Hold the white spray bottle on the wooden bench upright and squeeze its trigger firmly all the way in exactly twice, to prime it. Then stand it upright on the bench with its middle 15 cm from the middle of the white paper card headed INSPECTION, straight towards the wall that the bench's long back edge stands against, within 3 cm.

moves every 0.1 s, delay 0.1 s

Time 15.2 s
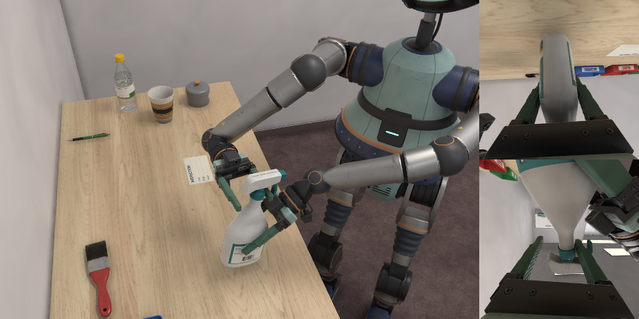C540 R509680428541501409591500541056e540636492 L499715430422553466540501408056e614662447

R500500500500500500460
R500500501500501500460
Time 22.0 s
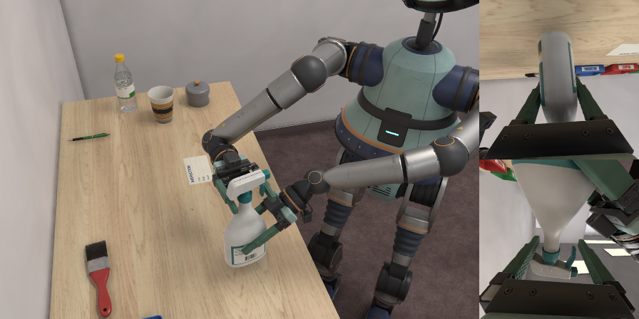C540 R509681427540501409591500540080e541636492 L499715430422553466540500408056e614663447

R501499500500500500460
R500500501500500500460
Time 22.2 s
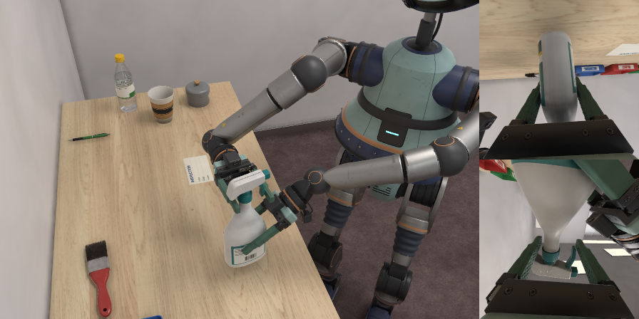C540 R509680427541501409591500541062e541636492 L499715430422553466540500408056e614663447

R501500501500500500490
R503500501500499499490
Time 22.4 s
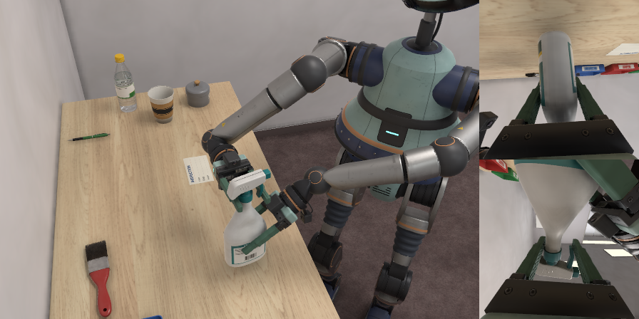C540 R509680427540501408592501540049e541637492 L499715430422552466540500408056e614663447

R502499501500500499490
R501499501500500499490
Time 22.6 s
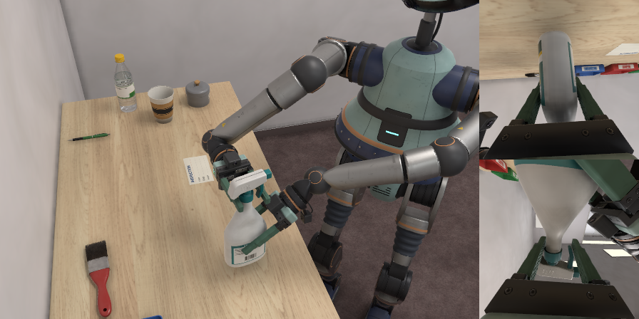C540 R509680427540501408592501540050e541637492 L499715430422552466540500408056e614663447

R502499501500500498490
R502500501500500498490
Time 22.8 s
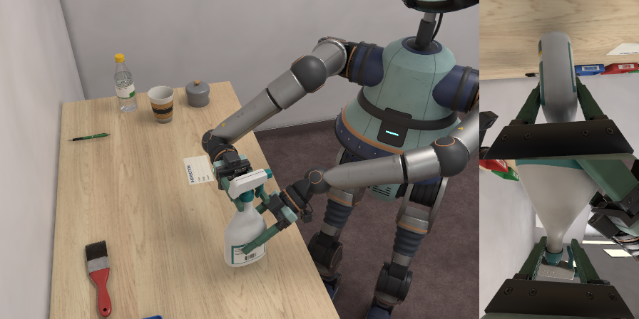C540 R509680427540501408592501540050e541637492 L499715430422552466540500408056e614663447

R502500501500499499490
hold
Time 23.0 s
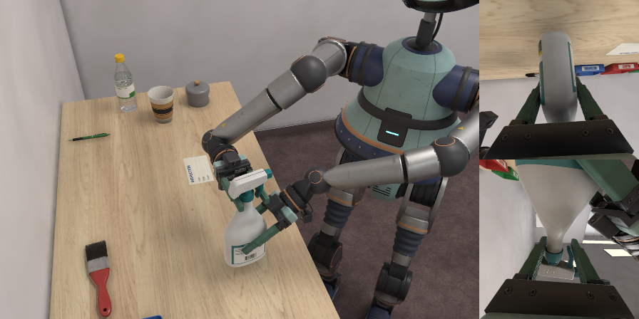C540 R509680427540500408592501540049e541637492 L499715430422552466540500408056e614663447

hold
hold
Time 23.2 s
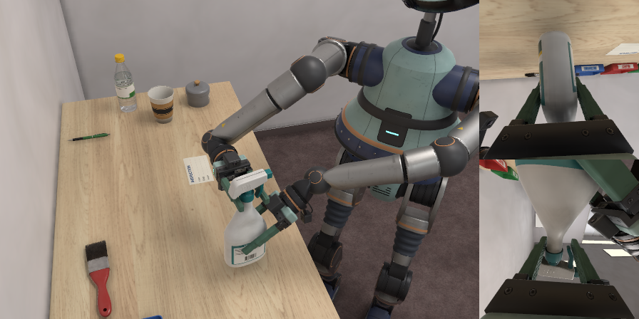C540 R509681427540500409591501540049e540637492 L499715430422552466540500408056e614663447

hold
R502499501501500498531
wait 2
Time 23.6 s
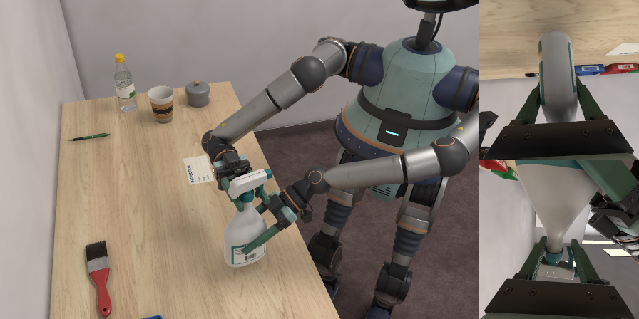C540 R509681427540501408592501540051e541637492 L499715430422552466540500408056e614663447

R500499500500500500500
hold
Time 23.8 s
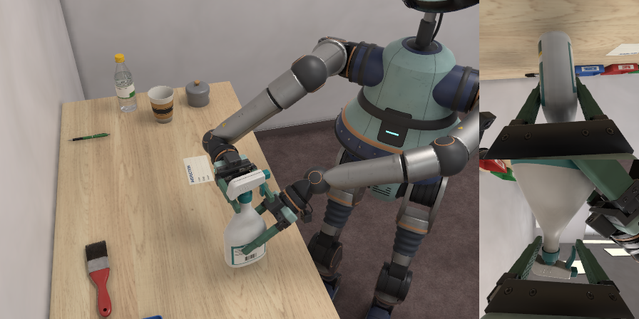C540 R509680427540501409592499540074e541636492 L499715430422553466540500408056e614663447

hold
R500502501
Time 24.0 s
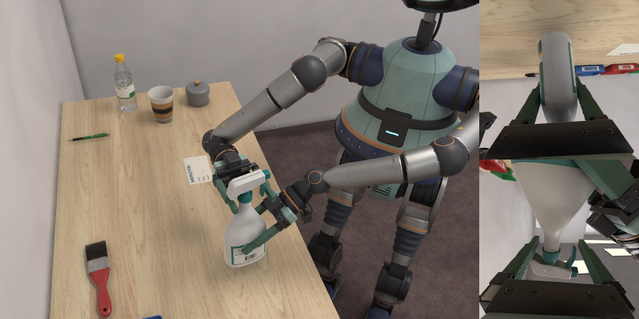C540 R509680427540501409591500540080e541636492 L499715430422553466540500408056e614663447

R500505501
R500509500
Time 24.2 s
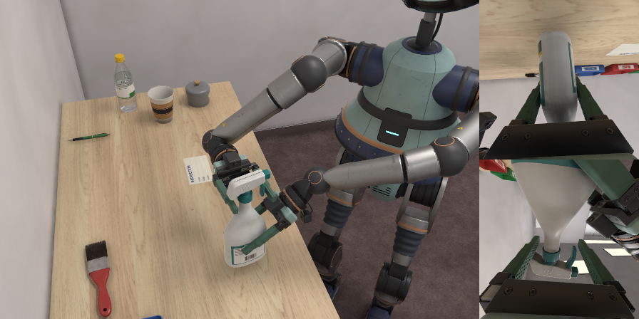C540 R509681427540501409591500540080e541637492 L499715430422553466540500408056e614663447

R499512498
R497511496
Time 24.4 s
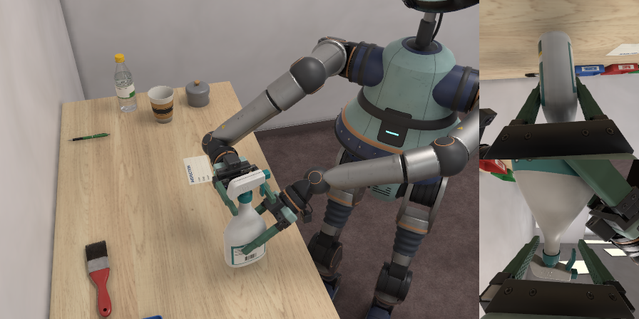C540 R509683427540501409591500540080e539639491 L499715430422553466540500408056e614663447

R496506495
R497502496
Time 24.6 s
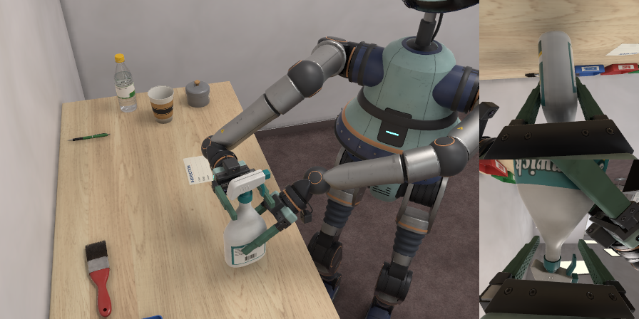C540 R508686426541501409591500541080e538641491 L499715430422553466540500408056e614663447

hold
R500499500
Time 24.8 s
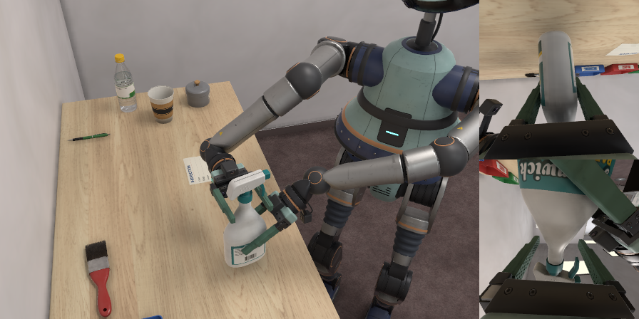C540 R507686425541501409591500541080e538641491 L499715430422553466540500408056e614663447

R500499501500500500460
R500499500500500500460
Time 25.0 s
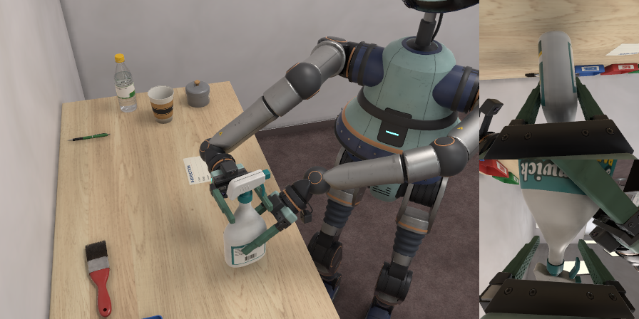C540 R507686425540501409591500540080e538641491 L499715430422553466540500408056e614663447

R501499500500500500460
R501499501500500500460
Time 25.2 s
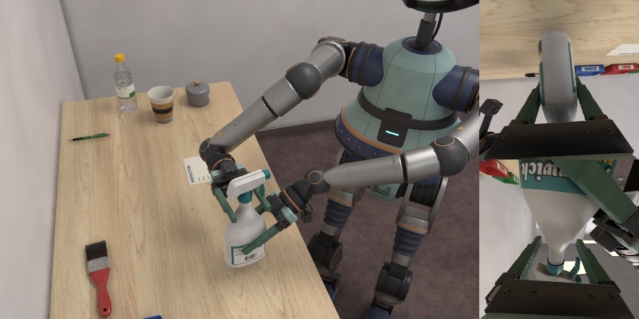C540 R507686425541501409591499541062e538641491 L499715430422553466540500408056e614663447

R501499501500500500460
R500500500500500500460
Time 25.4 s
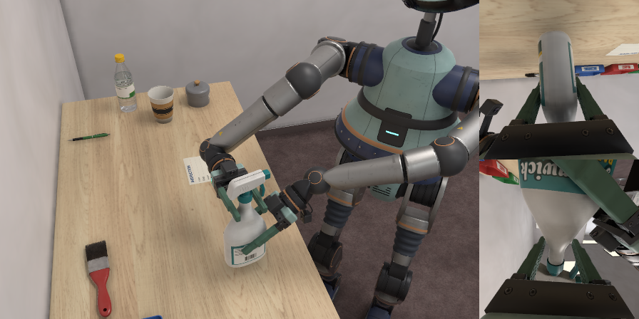C540 R507686425541501409591499541044e538641491 L499715430422553466540500408056e614663447

R500500500500500500460
hold
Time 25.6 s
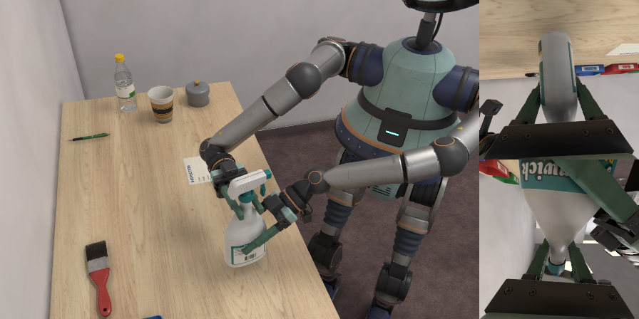C540 R507686425540501409591499540032e538641492 L499715430422552466540500408056e614663447

hold
hold
L501497500500500500524
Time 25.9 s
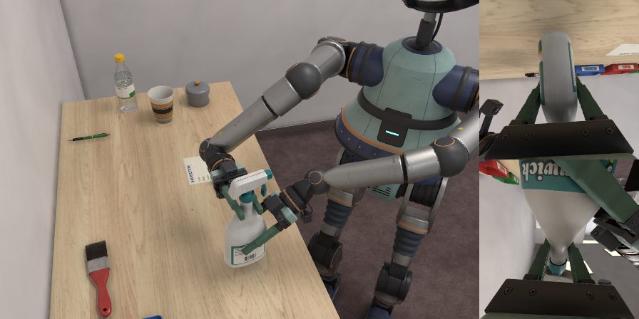C540 R507686425540501409591499540032e538641492 L499715430422552466540500408056e614663447

hold
hold
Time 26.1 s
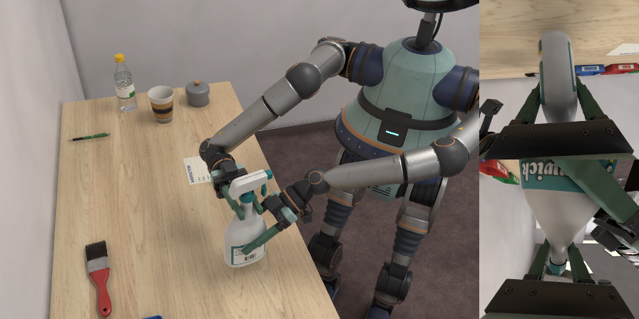C540 R507687425540502409591499540031e538641491 L499714430421552466540500408066e614662447

hold
L501502501
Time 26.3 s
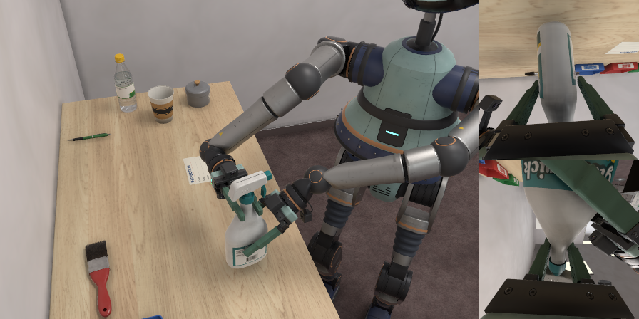C540 R507687425540501409591499540031e538641491 L499714430422552466540500408080e614662447

hold
hold
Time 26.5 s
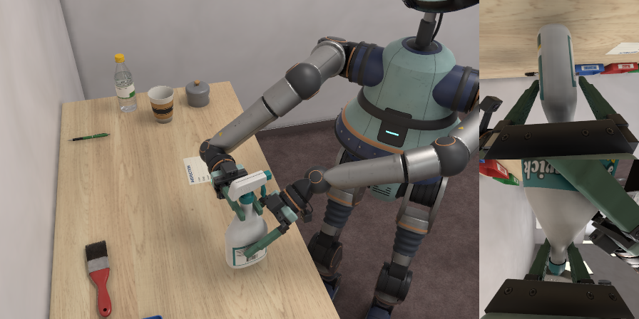C540 R507686425540501409591499540031e538641491 L499714430422552466540500408080e614662447

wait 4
L500500501
hold
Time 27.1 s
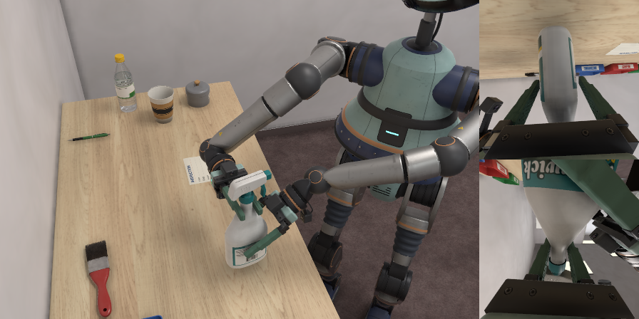C540 R507686425540501409591499540031e538641491 L499715430422552466540500408080e614662447

hold
hold
R496498498 L505498503
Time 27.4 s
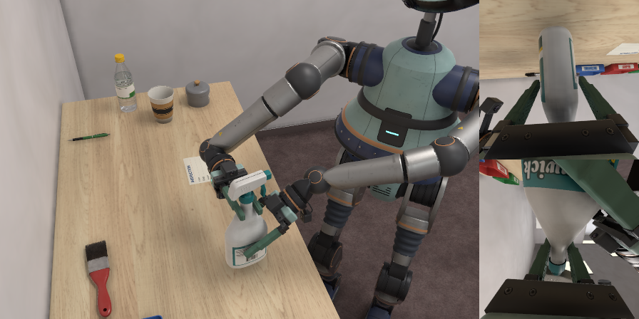C540 R507686425540501409591499540031e538641491 L499715430422552466540500408080e614662447

R489498495 L512497506
R476498492 L521493509
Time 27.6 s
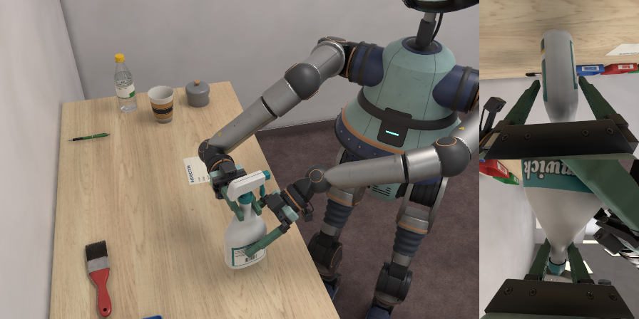C540 R505686424541501409591499541031e536642492 L502714431422552466540500408080e616662445

R466498492500502500500 L530490513
R457498502500507501500 L537485516
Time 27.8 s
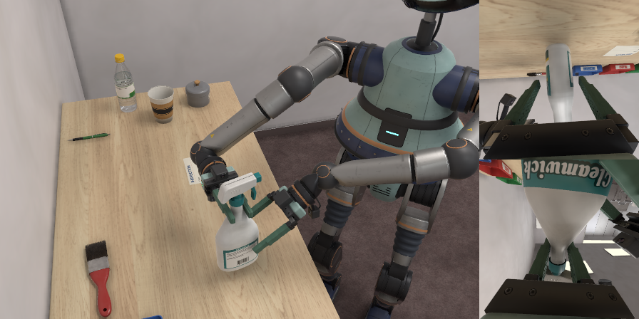C540 R498686422540501408592499540031e531646494 L508712434422552466540500408080e621659440

R453498516500511500500 L541482519
R457497531500514500500 L537480518
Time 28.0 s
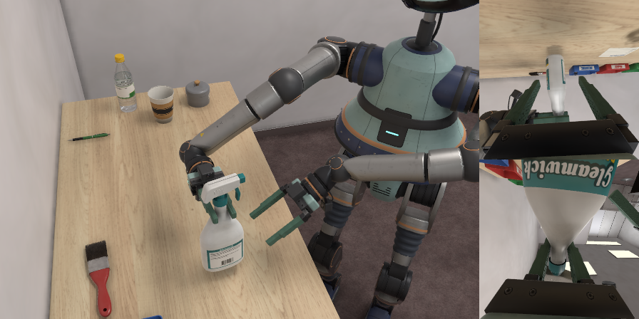C540 R488686425533501406594500533031e526647497 L517708438422552466540500408080e628656436

R461496542500516500500 L531481515
R466496545500516500500 L521486509
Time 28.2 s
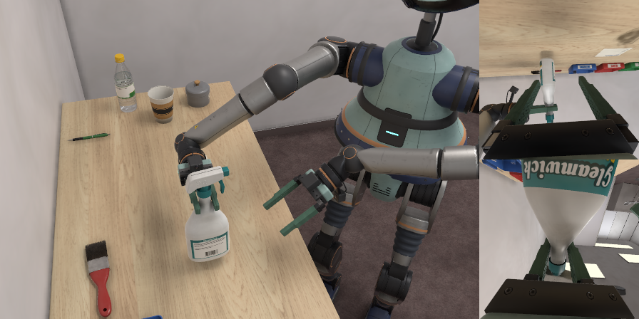C540 R481686431524501403597500524031e525646498 L522705440422552466540500408080e631654434

R466497546500516500500 L514492505
R466499547499516500500e491492510 L507497503
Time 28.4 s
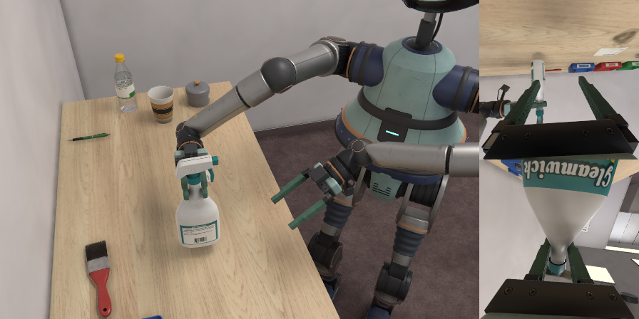C540 R472686444509501400600500509031e522641501 L527703442422552466540500408080e635651432

R467499547499515500500e490495510
R468497547500515500500
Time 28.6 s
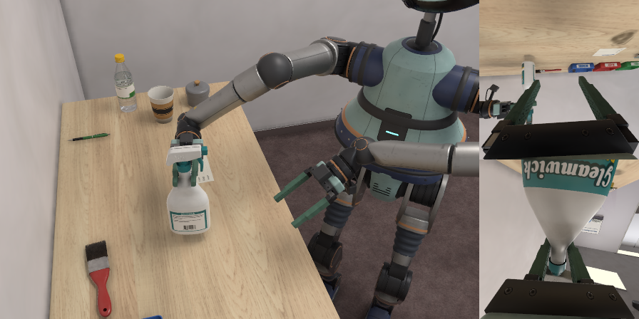C540 R465686454497501400600500497031e520640503 L527702442422552466540500408080e635651432

R467496547500516500500
R468497546500516500500
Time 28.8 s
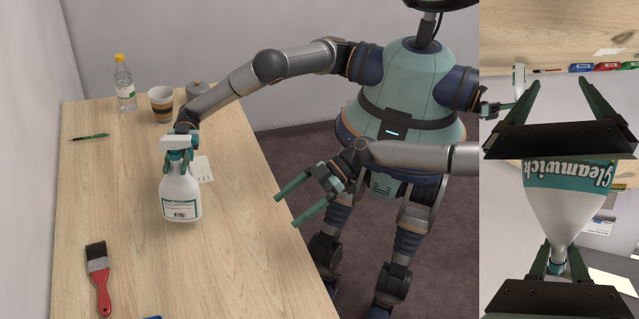C540 R459685462489501401599500489031e519639505 L527702442422552466540500408080e635651432

R467498546500516500500
R467498547500516500500
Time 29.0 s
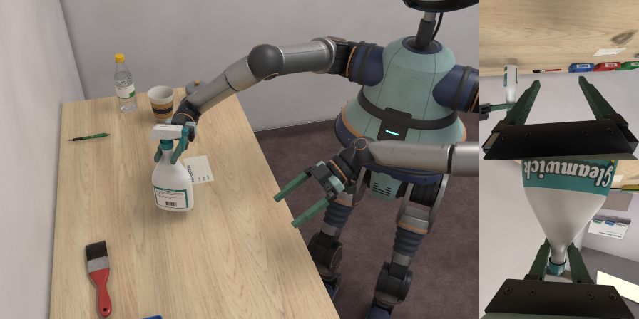C540 R450685475473501404596500473031e515637510 L527702442422552466540500408080e635651432

R468499547500515500500 L501499500
R468498547500515500500e488501516
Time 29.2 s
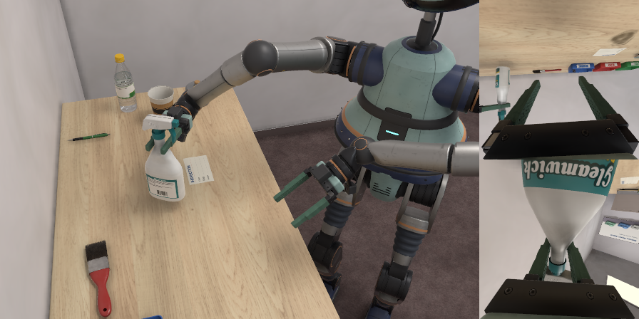C540 R445685483465501406594500465031e513637512 L527702442422552466540500408080e635651432

R469497546499515501500e488500517
R470499544499512500500e484497527
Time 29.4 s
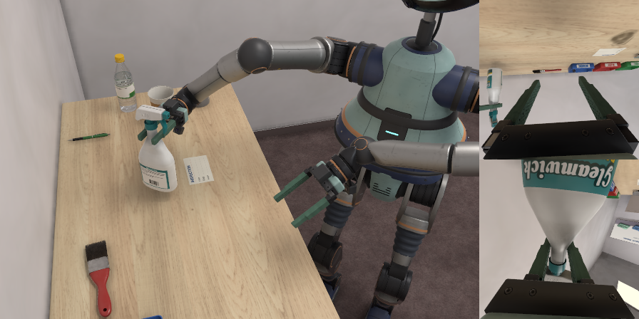C540 R436685496452500412588500452031e509637518 L527702442422552466540500408080e635651432

R472503541500508500500e482500531
R480511532
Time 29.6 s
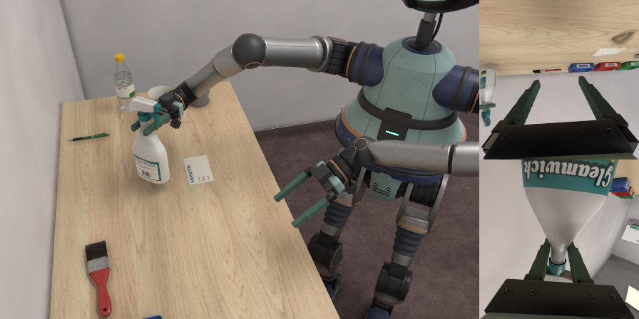C540 R430686505447500415585500447031e504637525 L527702442422552466540500408080e635651432

R489517519500501500500
R496517509
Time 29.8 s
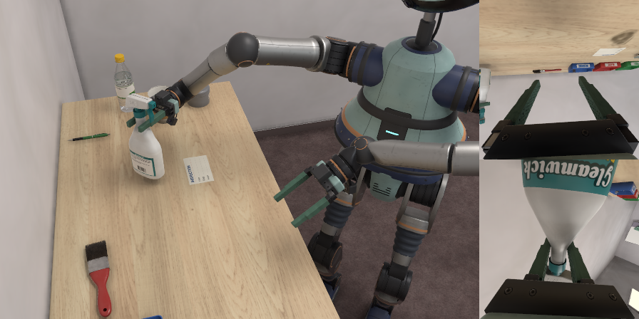C540 R427690510446500416584500446031e502641529 L527702442422552466540500408080e635651432

R500511503
R501506500
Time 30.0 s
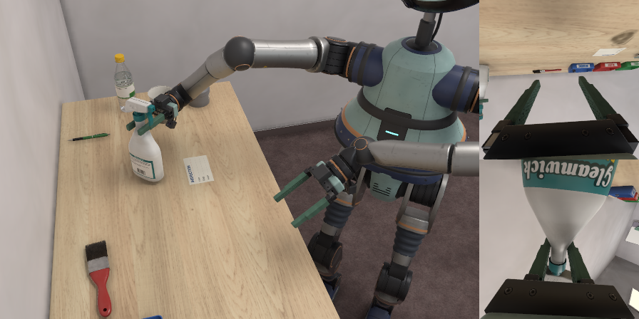C540 R427693510446500416584500446031e501643530 L527702442422552466540500408080e635651432

R501503499
hold
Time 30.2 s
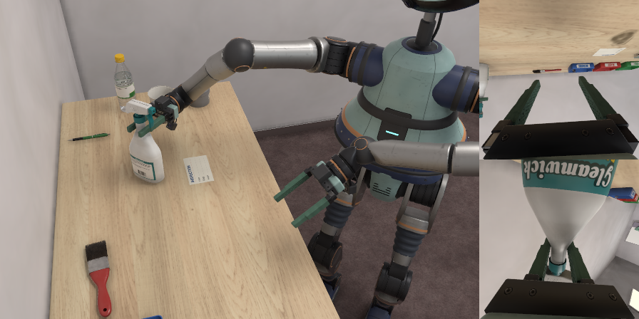C540 R427694510446500416584500446031e500644530 L527702442422552466540500408080e635651432

R501500500500500500515
R500500500500500500511
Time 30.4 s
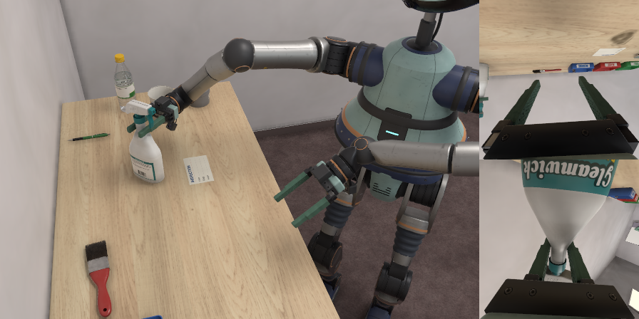C540 R427694510446500416584500446033e500644530 L527702442422552466540500408080e635651432

hold
hold
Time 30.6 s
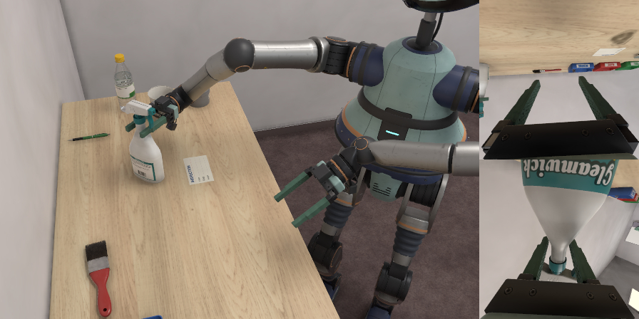C540 R427694510446500416584500446042e500644530 L527702442422552466540500408080e635651432

R501501501
R503501504
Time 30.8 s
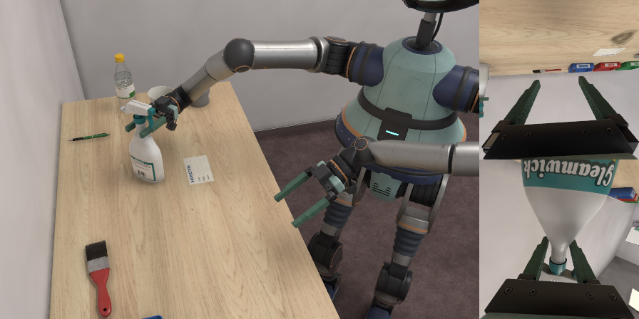C540 R427694510446500416584500446042e500644530 L527702442422552466540500408080e635651432

R505501507
R508501514e498495507
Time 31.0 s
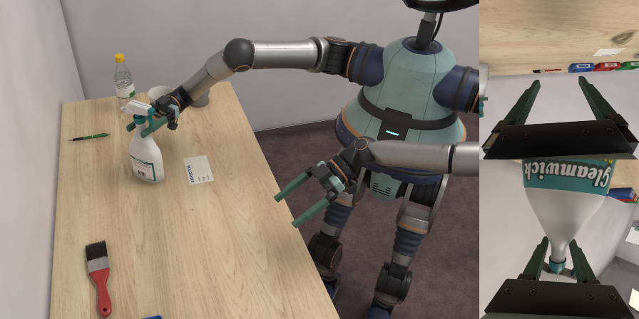C540 R428694512446500416584500446042e500644530 L527702442422552466540500408080e635651432

R512500521500500500538e496491515
R517500528e496487524
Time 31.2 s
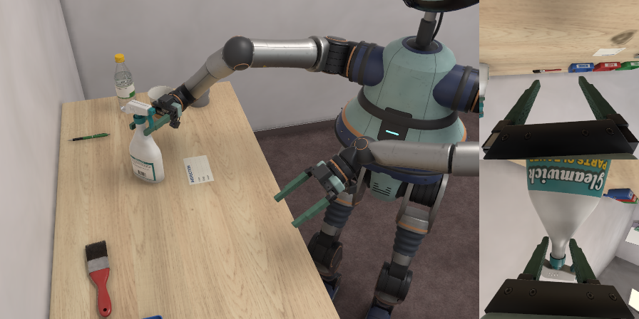C540 R429694514446500416584500446042e500644531 L527702442422552466540500408080e635651432

R520500532500500500500e496486528
R518499530e496488527
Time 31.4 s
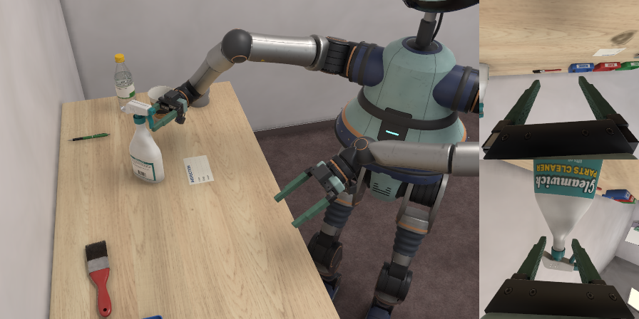C540 R435695523445500416584500445062e499639540 L527702442422552466540500408080e635651432

R514499523e497491523
R510501516e499495518
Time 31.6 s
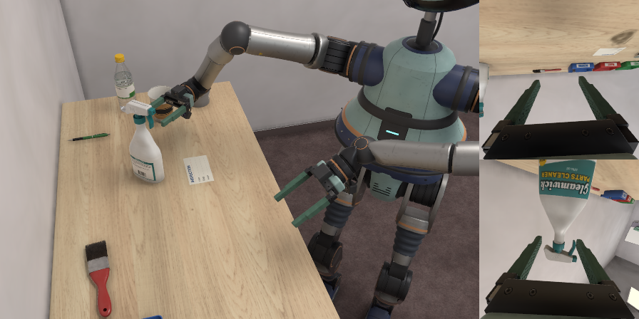C540 R438694528445500416584500445079e498637545 L527702442422552466540500408080e635651432

R507501510e500496512
R503500505
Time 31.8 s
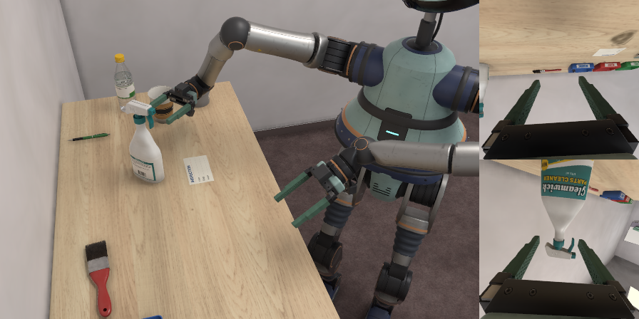C540 R440695530445500416584500445080e498637547 L527702442422552466540500408080e635651432

hold
hold
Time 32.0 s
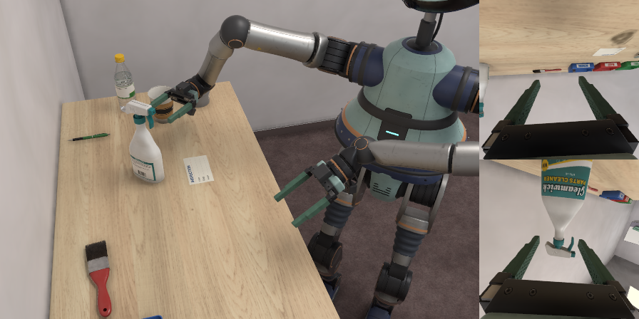C540 R440694531445500416584500445080e498636548 L527702442422552466540500408080e635651432

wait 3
R500501499 L499500499
hold
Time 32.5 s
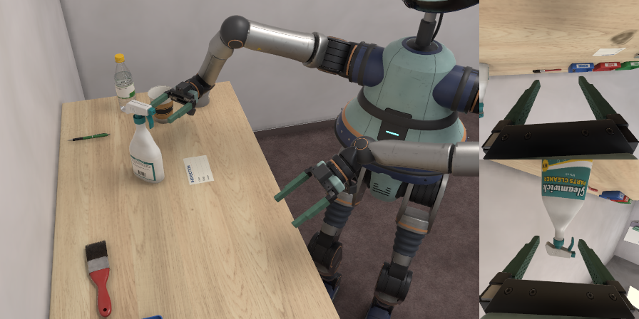C540 R440695531446500416584500446080e498636548 L527702442422552466540500408080e635651432

hold
hold
